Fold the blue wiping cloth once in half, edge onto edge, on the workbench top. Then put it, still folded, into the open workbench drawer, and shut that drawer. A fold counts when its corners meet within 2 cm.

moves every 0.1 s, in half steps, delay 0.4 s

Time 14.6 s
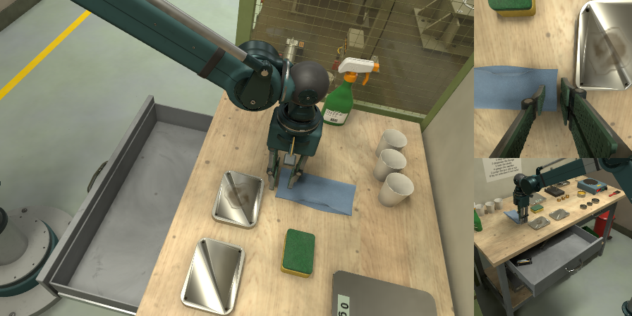C551 R545673376505600499404505527032e398530390

hold
R500504500
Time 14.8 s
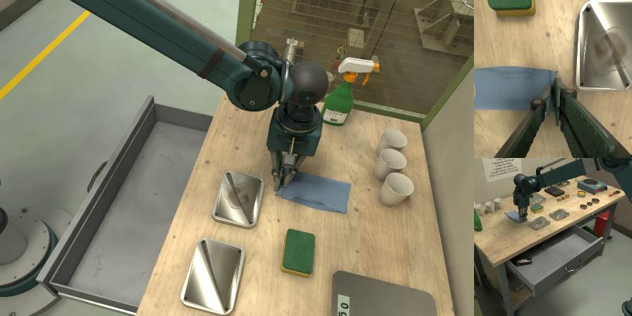C551 R545673376505600498404505527003e398530390

hold
hold
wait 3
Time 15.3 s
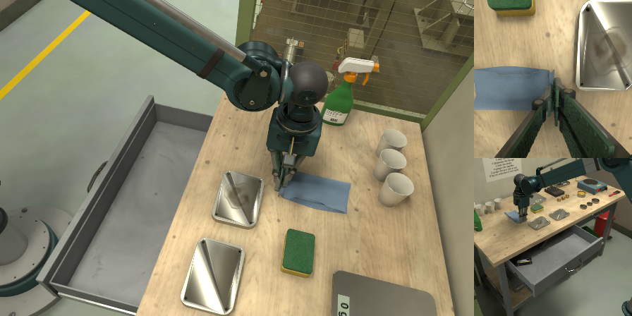C551 R545673376505600498404506527003e398530390

R506486499502500502500
R510464500501500504500
R512442498501500506500
R513424496501500504500
R515412494502500502500
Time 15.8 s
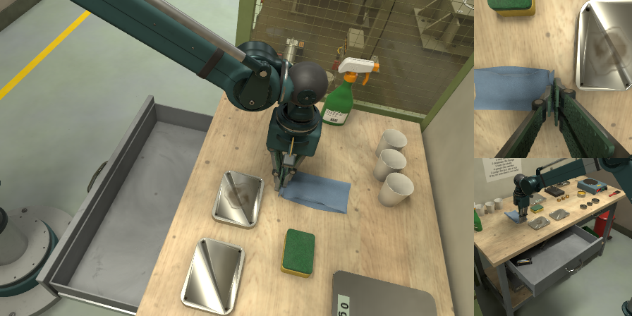C551 R545673376505600498404506527003e398530390

R515404494502500502500
R513402496
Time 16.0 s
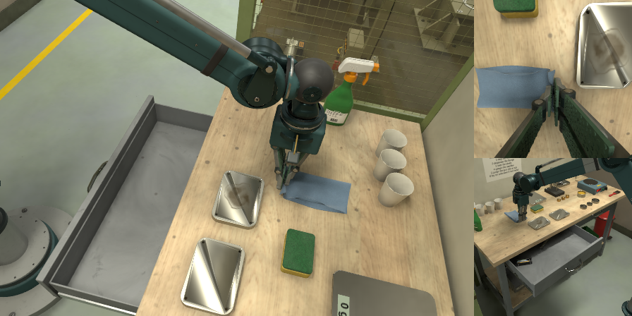C551 R546669376503600499404504527003e398531390

R513400496
R513398496
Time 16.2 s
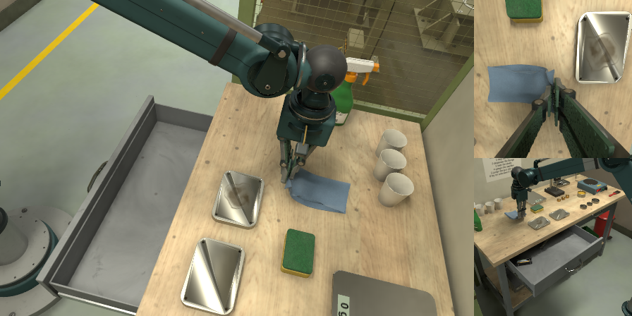C551 R548658376501600500404501527003e397530390

R513404496
R511424498
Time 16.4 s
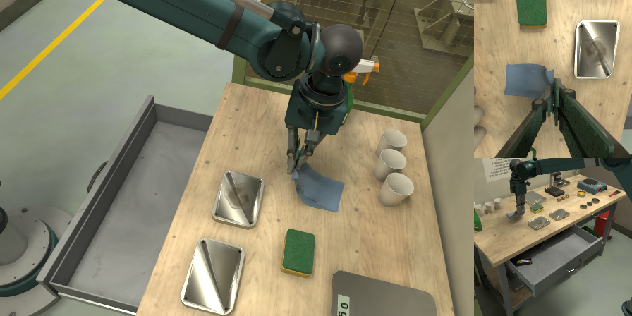C551 R550647375499600500404499527003e396529390

R509450497
R504476499
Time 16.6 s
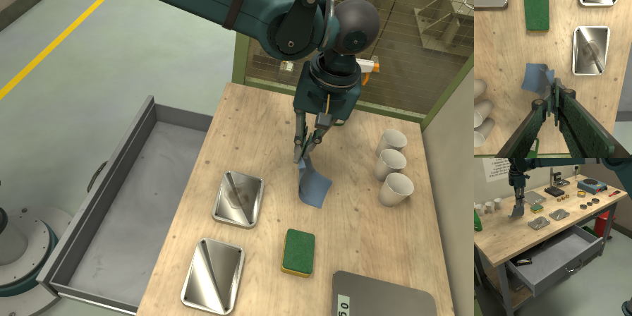C551 R551636375499600500404499527003e395527390

R502492500
hold
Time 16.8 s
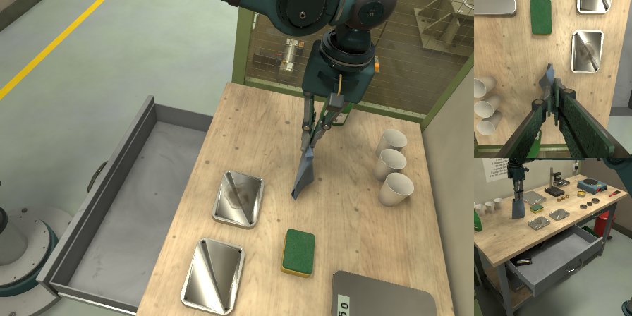C551 R553626375499600500404499527003e395527390

hold
hold
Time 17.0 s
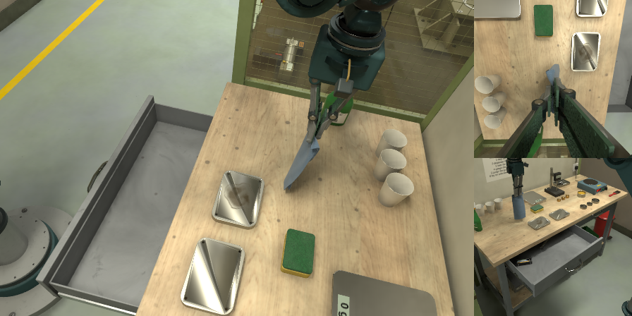C551 R554621374499600500404499527003e394527390

hold
hold
